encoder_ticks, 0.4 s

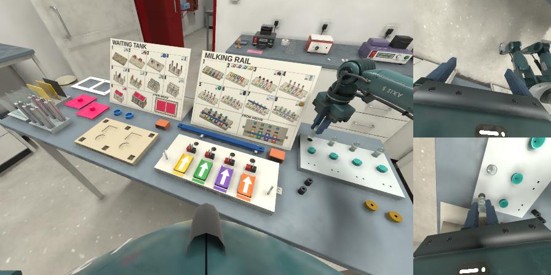R joints 84 54 -85 69 -93 88 97, 544 -405 80, 0 0 -100, -99 -15 0, 17. L joints 94 115 -72 127 -78 108 3, 217 471 206, 0 0 -100, -19 -98 0, 110. Torso joints 403. Base. Head 0 45. Camera 111 0 472, 70 0 -71, 0 -100 0
3000,2658,1080,2838,985,3054,3155,17,3118,3353,1228,3489,1158,3282,2077,110,403,0,0,2048,2047,2564

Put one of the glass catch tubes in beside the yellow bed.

3080,2651,1107,2842,998,3156,3165,11,3118,3353,1228,3488,1158,3282,2076,110,403,0,0,2048,2047,2564
